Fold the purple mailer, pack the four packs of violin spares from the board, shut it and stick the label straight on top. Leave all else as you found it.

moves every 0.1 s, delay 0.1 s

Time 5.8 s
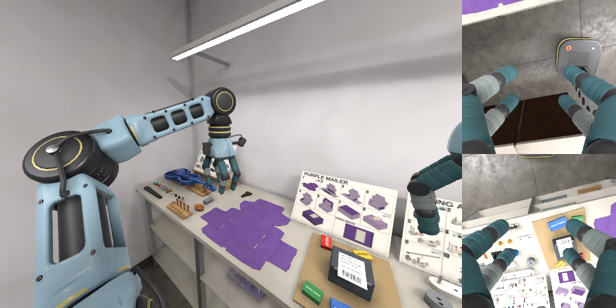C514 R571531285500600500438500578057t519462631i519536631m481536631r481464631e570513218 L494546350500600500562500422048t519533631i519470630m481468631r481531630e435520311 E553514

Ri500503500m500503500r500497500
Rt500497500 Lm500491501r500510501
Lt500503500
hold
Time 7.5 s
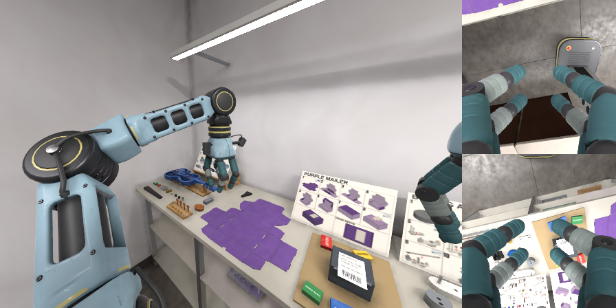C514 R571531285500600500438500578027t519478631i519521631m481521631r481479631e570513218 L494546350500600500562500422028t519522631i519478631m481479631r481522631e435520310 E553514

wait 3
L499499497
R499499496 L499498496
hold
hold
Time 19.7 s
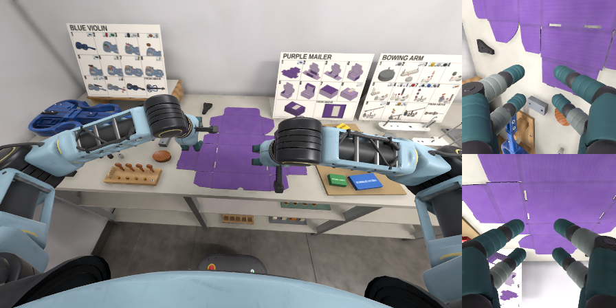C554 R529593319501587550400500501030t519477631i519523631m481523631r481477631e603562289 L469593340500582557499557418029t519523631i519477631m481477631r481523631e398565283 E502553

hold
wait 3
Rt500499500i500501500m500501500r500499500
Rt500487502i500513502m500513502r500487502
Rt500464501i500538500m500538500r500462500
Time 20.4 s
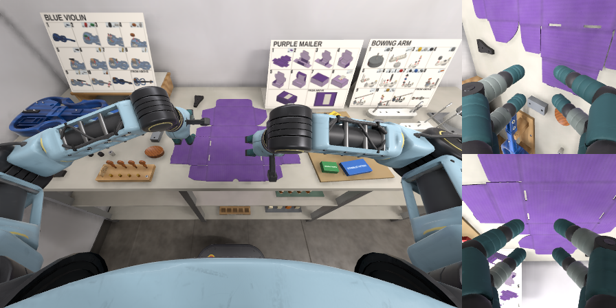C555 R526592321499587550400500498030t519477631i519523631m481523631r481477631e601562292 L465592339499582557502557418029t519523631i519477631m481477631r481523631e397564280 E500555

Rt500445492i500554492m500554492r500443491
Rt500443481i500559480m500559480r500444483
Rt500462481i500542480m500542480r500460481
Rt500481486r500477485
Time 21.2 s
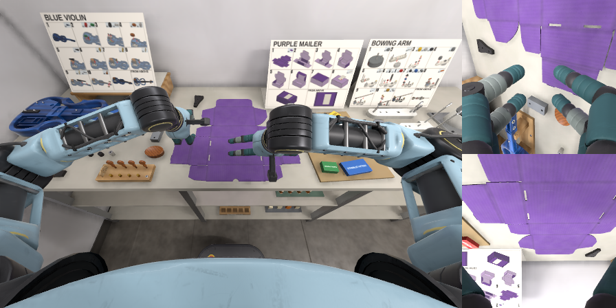C555 R526592321499587550400500498112t519406613i519594613m481594614r481406614e601562292 L465592339499582557502557418029t519523631i519477631m481477631r481523631e397564280 E500555

R490516500 L497504520496484473500t500504500i500496500m500496500r500504500
R487522500 L496505527494478463500
R485524501 L495506530494476459500t500504500i500496500m500496500r500504500
R485524501 L495506530492475458500i500497500m500497500
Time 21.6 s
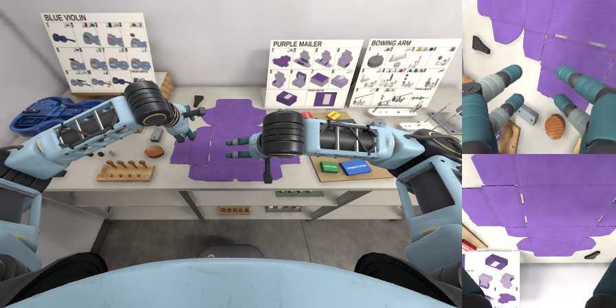C555 R523596321499587550400500498112t519406613i519594613m481594613r481405613e598564293 L465593344510583555526551418036t519526631i519474631m481474631r481526631e395566278 E500555

R485524500 L495507530491475458500t500504500i500496500m500496500r500504500
R485524500 L495507531487475459500e497512490
R485524500 L495507531484476459500t500504500i500495500m500496500r500504500
R485525500 L495507531482477459500
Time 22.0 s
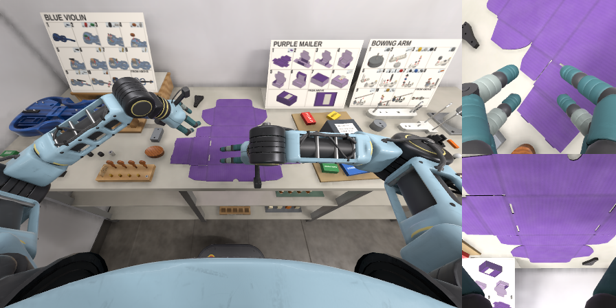C555 R519603321499587550400500498112t519406613i519594613m481594613r481405613e594568294 L464595353530579553562526426043t519529631i519471631m481471631r481529631e393571273 E500555

R486525500 L495507531480478459500t500504500i500495500m500495500r500504500
R486524500 L496507531478479461500
R486524501 L496507532475480462500t500504500i500496500m500495500r500505500
R486524501 L497507532473482463500
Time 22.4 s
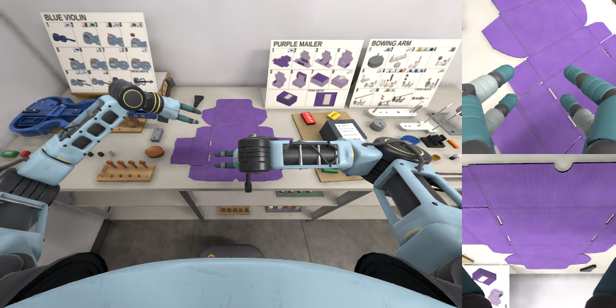C555 R514612321499587550400500498112t519406613i519594613m481594613r481405613e590572295 L463598363552571548580479444051t519533631i519466631m481467631r481533631e395575273 E500555

R486524501 L497507531471483464500t500504500i500496500m500496500r500505500
R486524500 L497508531469484464500r500503500
R486522500 L497507528471486467500
R491516499 L499504519480490477500
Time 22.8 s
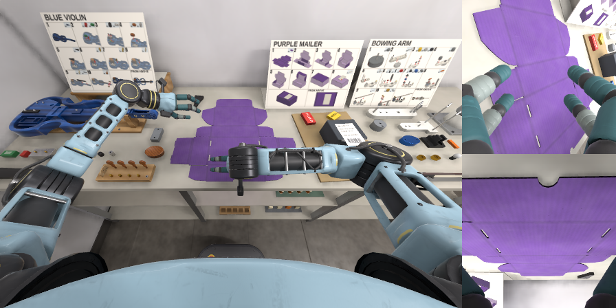C555 R509621322499587550400500498112t519406613i519594613m481594613r481405613e585575295 L461601375572556540567429478060t519538631i519462631m481462631r481538631e404580279 E500555

R495508499
L501500502
L501499499499499499500
hold
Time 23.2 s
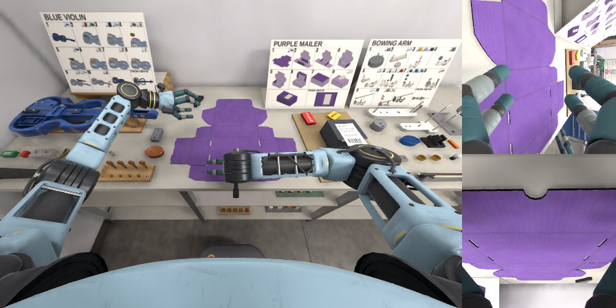C555 R506625322499587550400500498112t519406613i519594613m481594613r481405613e583577295 L461602380580547537552415497061t519539631i519462631m481462631r481538631e409581283 E500555

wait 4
R500499499
hold
hold
hold
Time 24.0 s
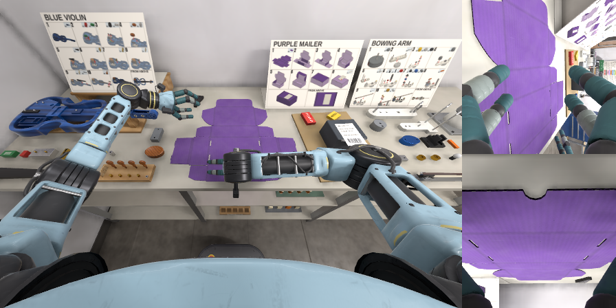C555 R506625322499587550400500498112t519406613i519594613m481594613r481405613e583577295 L461602380580547537552414498061t519539631i519462631m481462631r481538631e409581283 E500555

R502508499500499500500
R503516499
R503518499
R502515498
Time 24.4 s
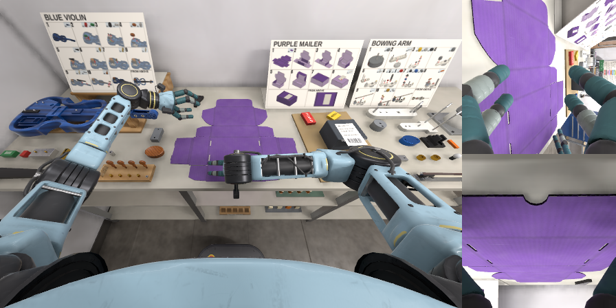C555 R506628322499587550400500497112t519406613i519594613m481594613r481405613e583578295 L461602380580547537552414498061t519539631i519462631m481462631r481538631e410581283 E500555

R502512499
R501510499
R501507498
R501504494
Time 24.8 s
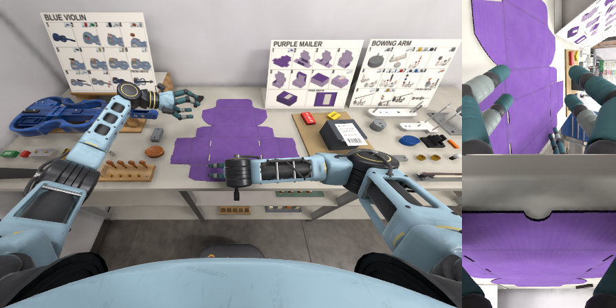C555 R506632322499587550400500497112t518406613i519595613m481594613r481405613e584580294 L461602380580547537552414498061t519539631i519462631m481462631r481538631e409581283 E500555

R502503487
R504503479e503501498
R505503474i500498501
R505502471
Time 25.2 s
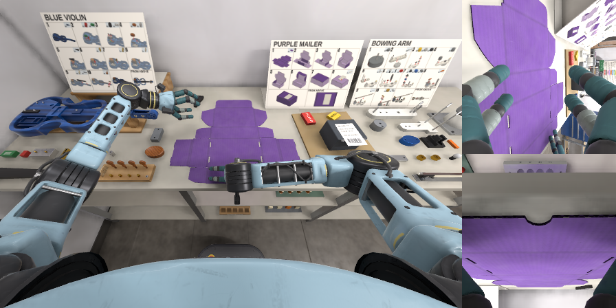C555 R507632318499587550400500497112t517406613i519596611m481594613r481405613e584580293 L461602380580547537552414498061t519539631i519462631m481462631r481538631e410581283 E500555

R506502470t502500500
R506502470i500497502 L501501499
R505503472t502500500 L501510499
R504504475t502500500i500500499 L501521499
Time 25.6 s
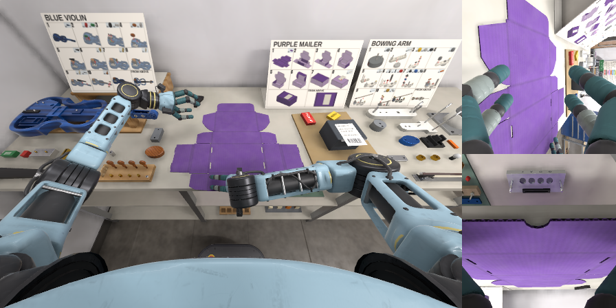C555 R508632311498587550400499497112t518405612i519593614m481594613r481405613e585581292 L461602380580547537552414498061t519539631i519462631m481462631r481538631e410581283 E500555

R503505480 L501530499
R502505485t502501501 L501534499
R502506490i500502498 L501535499
R502507494i500503497 L501533499
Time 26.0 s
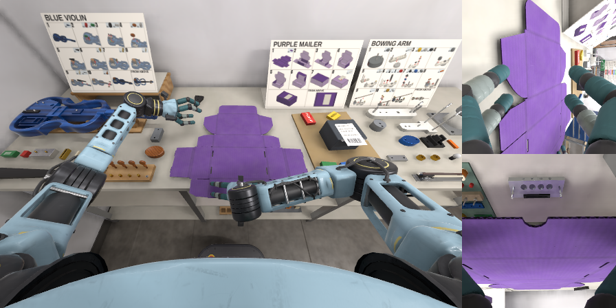C555 R509633304498587550400499497112t519404612i519591615m481594613r481405613e585583291 L461612380580547537551414497061t519539631i519462631m481462631r481539631e412583283 E500555

Rt501502502i500504496 L501524498
R501503498t500502502i500504496
hold
Ri500504496
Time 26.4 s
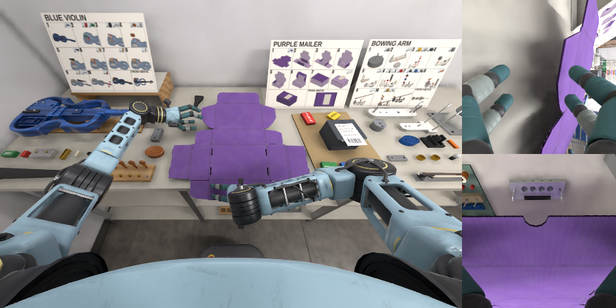C555 R510634303498587550400499497112t520405612i519592614m481594613r481405613e585584291 L461619380580547537551414498061t519539631i519462631m481462631r481539631e414586283 E500555

Ri500505496
Rt499502501i500505495
hold
Rt500502502
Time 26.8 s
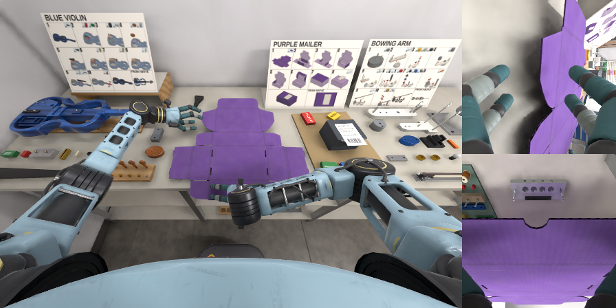C555 R510634303499587550400501497112t519406613i519597610m481594613r481405613e585584291 L461619380580547537552414498061t519539631i519462631m481462631r481539631e415586283 E500555

Ri500498502
Ri500497503
Rt500501501
Ri500496504
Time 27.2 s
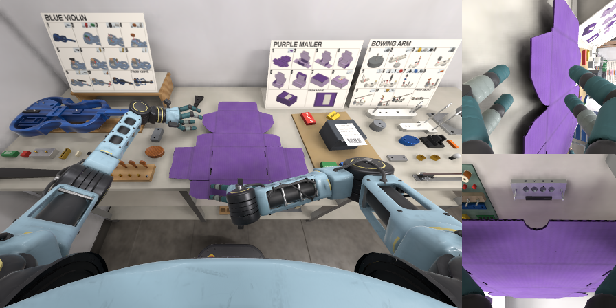C555 R510634302500587550400501497112t518405612i519597610m481594613r481405613e585584291 L461619380580547537552414498061t519539631i519462631m481462631r481539631e415586283 E500555

hold
Ri500496504
L505500499
Ri500495504 L517499500
L530499500
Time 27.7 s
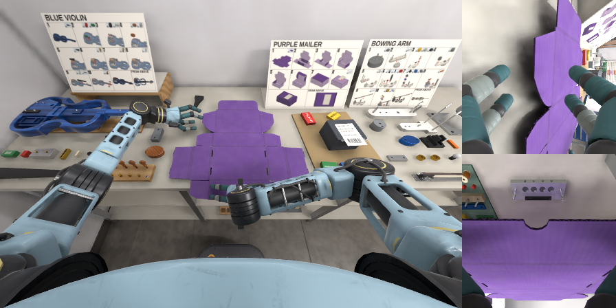C555 R510634303499587550400501497112t518405612i519596611m481594613r481405613e585584291 L462619380580547537552414498061t519539631i519462631m481462631r481539631e415586283 E500555

Rt501502502i500495504 L538499499e510503504
L541499499e510502504
L542499499
R501500500i500499501 L537499499
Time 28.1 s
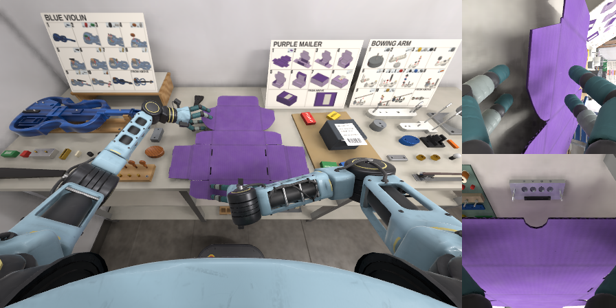C555 R509634302498587550400500497112t519405613i519593614m481594613r481405613e585584291 L473619380580547537552414498061t519539631i519462631m481462631r481539631e417587284 E500555

R501497500 L524499499
R501493501
R501491501i500499501 L504499499
R500486502
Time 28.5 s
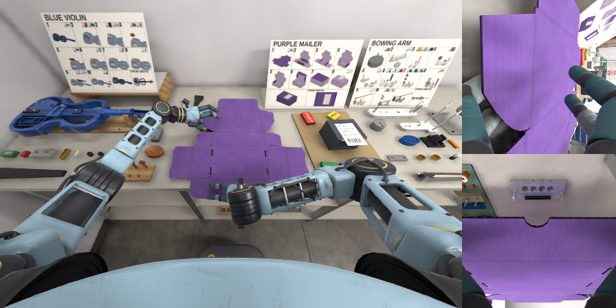C555 R510632303498587550400500497112t519406613i519593614m481594613r481405613e585584291 L481619381580547537552414498061t519539631i519461631m481462631r481539631e420587285 E500555

R500479504t499500500i500501500
R502474511503500500500t499499499i500501499
R507475523510500500500i500501499
R513481537518500500500t500499499i500501499e514482504
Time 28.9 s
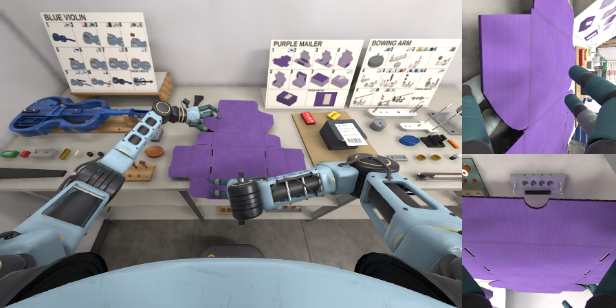C555 R510627304498586550400500497112t519407614i519594614m481594613r481405613e585582292 L481619380580547537552414498061t519539631i519461631m481462631r481539631e420587285 E500555

R519489549526500500500e520482500
R520499550528500500500e520487497
R517511538522500500500
R510519522
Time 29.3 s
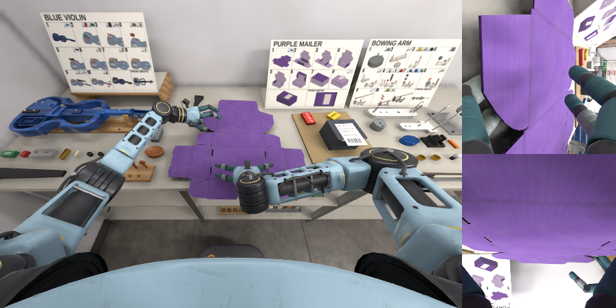C555 R515623321498570571400500497112t519406613i519595613m481594613r481405613e590577293 L481619380580547537552414498061t519539631i519461631m481462631r481539631e420587285 E500555

R505520508 Li500499500
R502518502 L501498497503503501500t500490500i500499500m500509500r500490500
R501516500501500500500 L504494493511509505500t500495500i500508500m500508500r500492500
R501514499 L507489488519516509500t500487499i500522497m500520497r500480497
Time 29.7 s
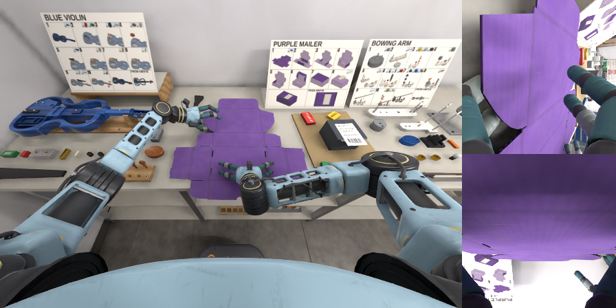C555 R516629325498564576400500497112t518405613i519595612m481594613r481405613e592578291 L481619380580547537552415496058t519534631i519460631m481465631r481535631e420587285 E500555

L509482483525521512500t500483495i500535491m500530491r500471491
Ri500498501 L510476480528525513500t500480494i500534488m500532488r500469488
L511474477529527513500t500506501i500493501m500494501r500509502
Rt503502502 L510474474530528513500t500510504i500482506m500484505r500518506
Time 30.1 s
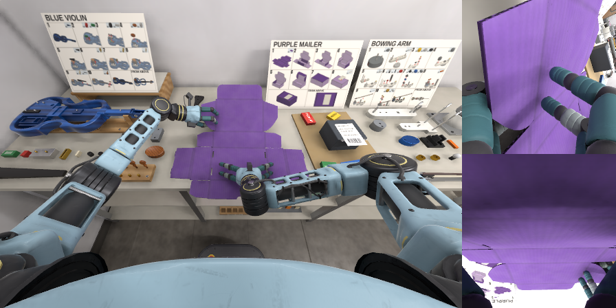C555 R517630325498564577400499498112t516404611i519596611m481594613r481405613e592579291 L484614375581549531558428461009t519516626i519491624m481489626r481507624e418587285 E500555

R501507499i500498501 L508475470530528512500i500475507m500478506r500522507
L505477467530528511500i500484504m500486503r500510503
Rt504503503 L503479463530528510500m500496501
Rt504504503 L502482460530527510500m500502499r500501500
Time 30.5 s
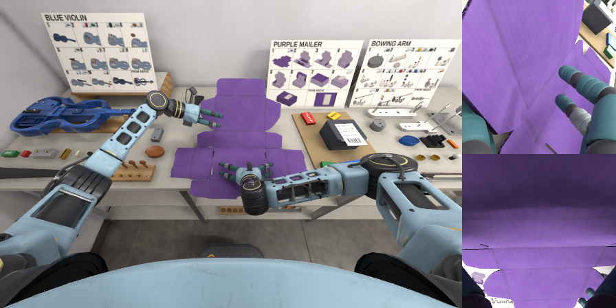C555 R516630325497565576400499498112t517404611i519593613m481594613r481405613e592579291 L485606366582552523549456425051t519528631i519461632m481467632r481528631e414586283 E500555

Rt504505504 L502485456529525509500i500505500m500505499e476499483
Rt504505504 L503489454527522508500t500498500i500499499r500495499
Ri500501499 L503494452524520507500t500493499i500507499m500511498r500489498
L502498452522517506500t500503500i500505499m500502500r500503500
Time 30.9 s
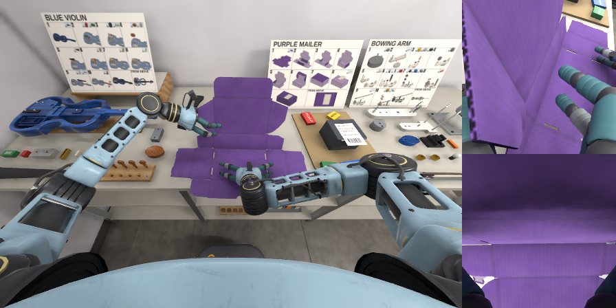C555 R517630325498565576400499498112t518406613i519593614m481594613r481405613e592579291 L486602352582554519530488405051t519527631i519460632m481467632r481526631e406586277 E500555

Ri500501499 L502503452521516506500i500511498
Rt504503502i500500499 L501508453520515505500i500508499r500509501
L500514454519515505500t500503500i500504499m500502499
L499519457519515504500t500502500i500499500m500502499r500503500
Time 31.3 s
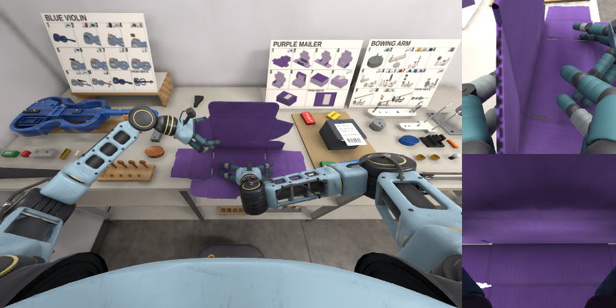C555 R517630325499565576400500498112t518406613i519594613m481594613r481405613e592579291 L486603338581555519513514402045t519530631i519469631m481466632r481530631e398586268 E500555

Rt504502501i500500499 L498523459519515504500m500504499
L498528462520516504500t500502500r500502500
Rt504501501i500501499 L497531465520516504500
L498529471518514504500m500508499
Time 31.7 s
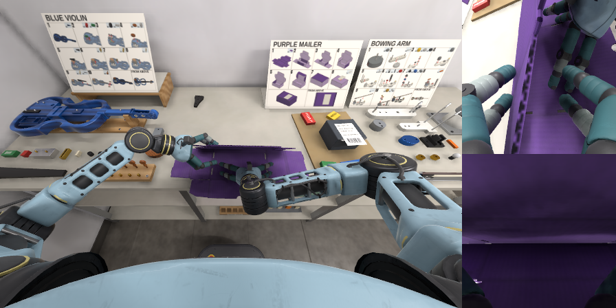C555 R517630325498565576400500498112t519406613i519594613m481594613r481405613e592579292 L485610325581555519496537407048t519532631i519468631m481462631r481532631e392586257 E500555

L499521481511510503500m500510499
Ri500501499 Lm500512499
Lm500516499
Rt503504503 L501498503495499500500t500498500i500504500m500508501r500497500
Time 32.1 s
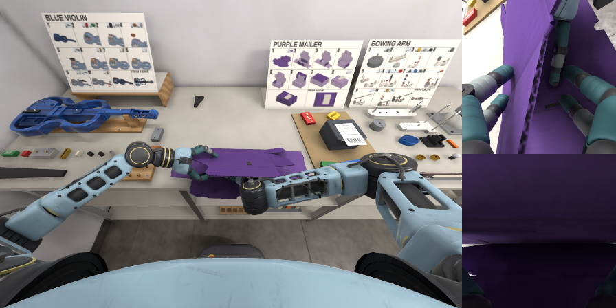C555 R516630325498565576400500497112t519404611i519594613m481594613r481405613e592579291 L484616319581555519486549414051t519533631i519466631m481457631r481532631e390586251 E500555

L501484515486493498500t500493499i500511498m500513500r500489498
Rt503504503 L501472529477487496500t500488498i500520496m500522498r500481496
L502466541472483495500t500483496i500527492m500531495r500474492
Rt502502502 L503467549472481495500t500503501i500497501m500506500r500506501
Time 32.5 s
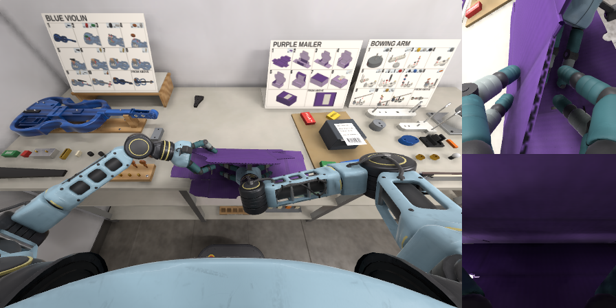C555 R517630326499565576400501498112t519406613i519595612m481594613r481405613e591579292 L484610324581555517495537407032t519524630i519477629m481466631r481520629e391586255 E500555

Ri500499500 L503473554472481494500i500488503m500502500r500513503
Ri500499501 L502480557472481494500t500513502i500480504m500494501r500520504e526497542
Rt502503502i500499500 L498488558471481493500i500489502m500496501
L487493552474482493500t500506500i500494500m500495500r500508500
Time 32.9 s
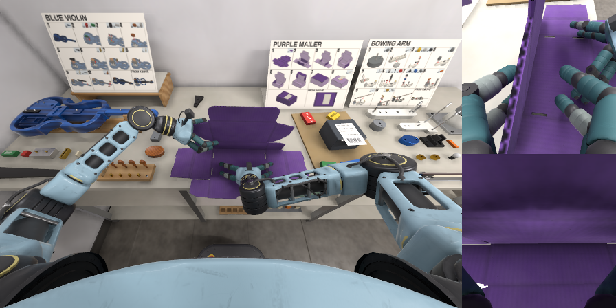C555 R516630325498565576400500498112t519405612i519594613m481594613r481405613e592579292 L485603339582555517513510401041t519529631i519472631m481471631r481527630e398587267 E500555

L467495536482487495500r500504500
Rt503502502 L447495519t500504501i500497500m500496500r500504501
L433494504498497500500t500502500
L435494497r500502500
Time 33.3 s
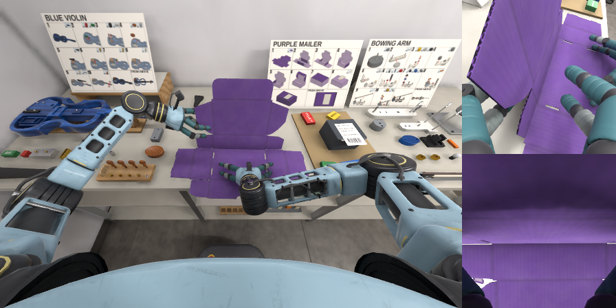C555 R516630325498565576400500498112t518405612i519594613m481594613r481405613e591579291 L473600352583554517528486405054t519535631i519465631m481465631r481534631e401584273 E500555

L455495496r500501500
L478498498501501500500
Rt503505504i500502498
hold
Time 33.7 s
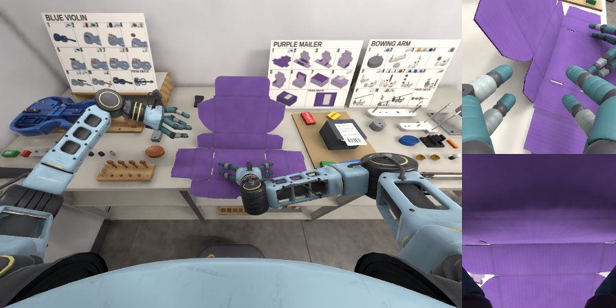C555 R516630325497565576400499497112t518404611i519593614m481594613r481405613e593579291 L459599351583554518529487405055t519536631i519464631m481465631r481536631e395582268 E500555

Rt503505504i500503497
hold
R500504499 L501501496503503502500t500499500i500502500m500502500r500498500
R500495499 L504506486514512505500t500493500i500510499m500510499r500490499
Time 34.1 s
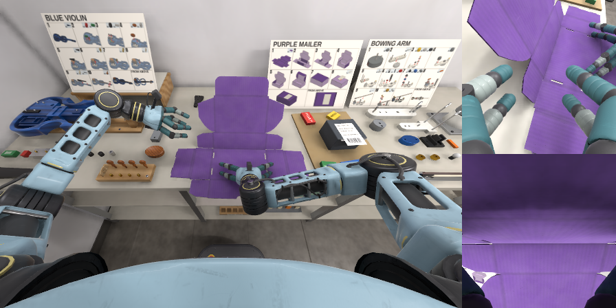C555 R517630325499565576400500498112t518406613i519595612m481594613r481405613e592579292 L459599351583554517528487405055t519536631i519464631m481465631r481536631e395582268 E500555

R503487502498499500500 L507511474526521508500t500495500i500505500m500505500r500495500
R513483507489500500500i500501499 L509514466535528511500t500495500i500505500m500505500r500495500
R524483514477501500500t501499500i500501499 L510514461538531511500t500495499i500507499m500507499r500493499
R534488520466502500500t498497498e530468495 L510515460538533511500t500499500i500501500m500501500r500499500
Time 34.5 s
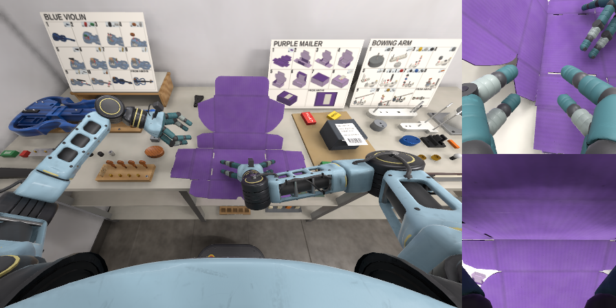C555 R519627326499570572400501498112t521409616i519594613m481594613r481405613e594577291 L461603343581557515506517402043t519530631i519471631m481471631r481530631e393582263 E500555

R536494524458502501500t497497497i500499500e522468498 L511516460538534511500t500496500i500505500m500505500r500495500
R527500526454502502500i500499500 L510517461537535511500t500496500i500504500m500504500r500496500e490497482
R514507524455502503500i500501500 L510517461537535510500t500490500r500496500
R504514520460501503500 L510516461536536509500t500496500i500505500m500505500r500496500
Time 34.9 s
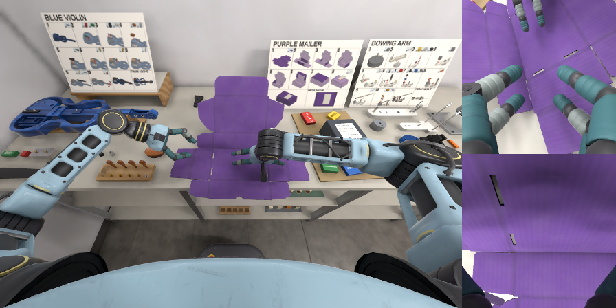C555 R528626332502592540400502500112t519407614i519591615m481594613r481405613e601568291 L464607332578562511472550418035t519526631i519475631m481475631r481525631e389583257 E500555

R500520514469500503500 L510516461535537508500t500494500i500505500m500505500r500496500
R500520508481500502500 L510516461535537508500t500496500r500496500
R501518503 L513516461533536507500i500504500m500504500r500490500
R501515500 L519515459528531506500t500496500i500504500m500504500r500496500
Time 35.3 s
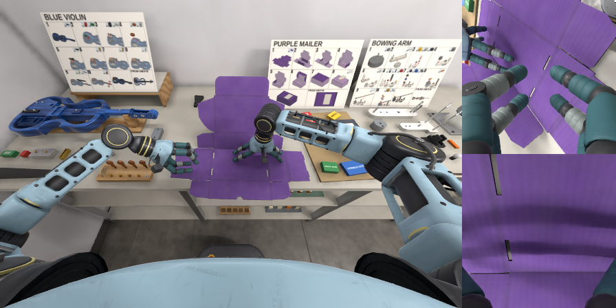C555 R529632337500600501400500500112t518409615i519595613m481594613r481405613e594568295 L468614318574567506437571469021t519518631i519481631m481481631r481520631e387581250 E500555

R501513499 L528515458520524505500t500496500i500504500m500504500r500496500
R501510499t500497498 L539516456511515503500t500496500i500504500m500504500r500496500
R501509499t500497497 L548517456504507501500t500496500i500504500m500504500
L554517455499502500500t500496500i500504500m500504500r500496500
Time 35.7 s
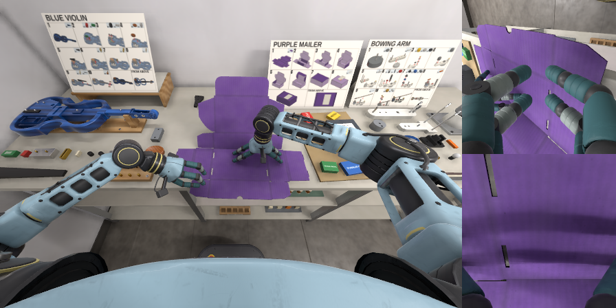C555 R529635338500600500400500500112t518405612i519596612m481596612r481404612e592569296 L478619305571571503429571502013t519514631i519485631m481485631r481514631e387582248 E500555

Rt501500500i500498501m500498501r500502501 L555516455497500500500t500496500i500504500m500504500r500496500
Rr500503502 L556515454497500500500t500496500i500504500m500504500r500496500
Rt501500500i500497502m500497502 L551513458t500496500i500504500m500504500r500496500
Rr500503502 L535508471t500496500i500504500m500504500r500496500
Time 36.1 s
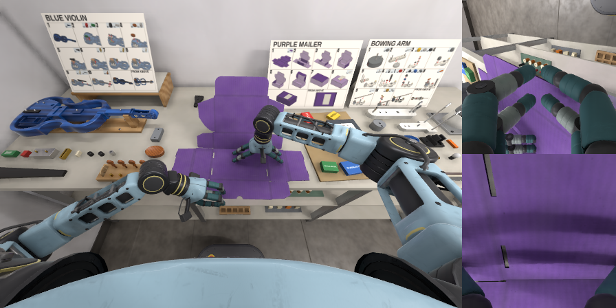C555 R529635338499600500400499500112t519404611i519595613m481595613r481405612e592570296 L496625291571571501429571501004t519509631i519489631m481489631r481510631e393591248 E500555

R502508499500500499500t500502502 L518504485499500500500t500496500i500499500m500499500r500496500
Rr500503502 Lt500498499i500504498m500504498r500496498
Rt500502502 Lt500491495i500515493m500514493r500486493
Ri500499500r500503502 Lt500484491i500526485m500526485r500476485
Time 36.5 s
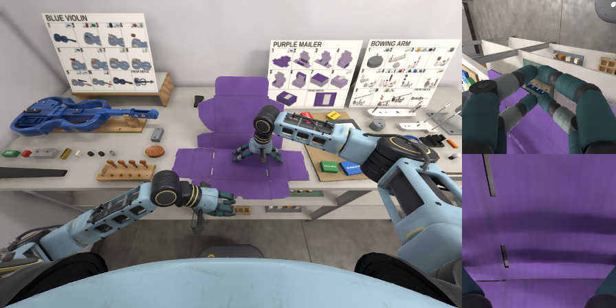C555 R529635339499600500400499500112t519404611i519594613m481594613r481405612e592570296 L502627285571571500429571500000t519505630i519491630m481492630r481506630e398597248 E500555

Rt500503503 Lt500479487i500533478m500532478r500469478
hold
L501500501
Rt500504503 L501501502
Ri500500499m500500499
Rt500504503r500503502
hold
